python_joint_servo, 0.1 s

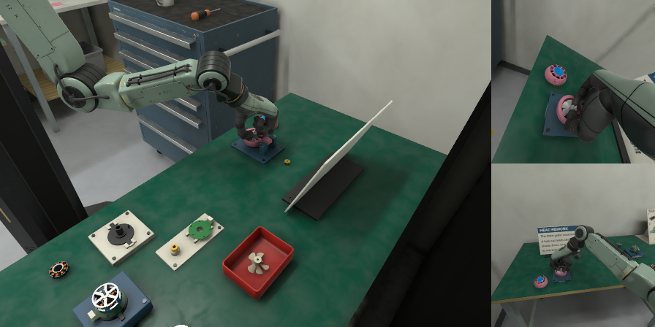R joints 2 15 93 22 -78 -36, 647 67 36, 0 0 -100, 82 57 0, 3, tips 23 39 129, 24 69 130, 8 54 76, -14 52 67. Torso joints 663. Base. Camera 711 -661 569, -9 75 -66, 99 13 1
arm.servo_j([0.038, 0.263, 1.628, 0.378, -1.365, -0.625])
arm.gripper.move(0.003)
arm.move_thumb(0.023, 0.039, 0.129)
arm.move_index(0.024, 0.069, 0.130)
arm.move_middle(0.008, 0.054, 0.076)
arm.move_ring(-0.014, 0.052, 0.067)
torso.move(0.663)
base.move(0.000, 0.000, 0.000)

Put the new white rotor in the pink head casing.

arm.servo_j([0.039, 0.265, 1.627, 0.382, -1.369, -0.633])
arm.gripper.move(0.004)
arm.move_middle(0.008, 0.053, 0.076)
